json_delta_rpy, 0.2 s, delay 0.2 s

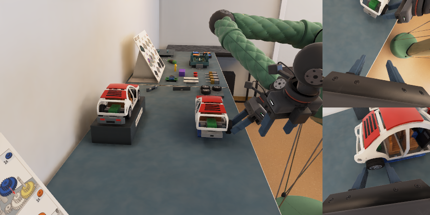R 448 402 909, 70 15 -70, 22 -98 1, 49. L 337 632 1025, 22 -38 -90, -87 -50 0, 60. Camera 418 1312 1336, 29 -88 -38, -95 -32 1

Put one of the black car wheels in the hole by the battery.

{"right": {"position": {"x": 1.9, "y": 0.4, "z": 0.3}, "grip": 0.36}, "left": {"position": {"x": -0.1, "y": 0.1, "z": 0.0}}}
